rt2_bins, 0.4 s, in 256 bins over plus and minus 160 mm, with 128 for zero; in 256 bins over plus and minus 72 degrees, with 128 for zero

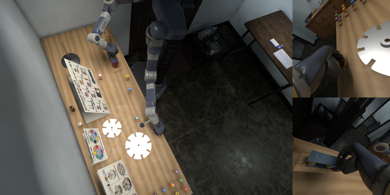R 368 102 137, 0 0 -100, -100 -8 0, 16, tips 15 31 124, 26 63 125, 6 62 126, -10 43 56, -22 42 51. L 44 726 39, 0 0 -100, 62 -78 -1, 17, tips 15 -31 125, 23 -61 126, 6 -63 125, -10 -43 55, -22 -42 51. Base. Camera 303 948 1393, -14 -34 -93, -99 6 13

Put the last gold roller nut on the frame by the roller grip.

0 128 127 129 128 128 128 176 128 120 128 129 136 128 128 136 128 128 127 130 128 127 129 147 106 186 128 128 111 250 128 128 128 128 128 128 128 128 128 128 128 128 128 128 128 128 128 128
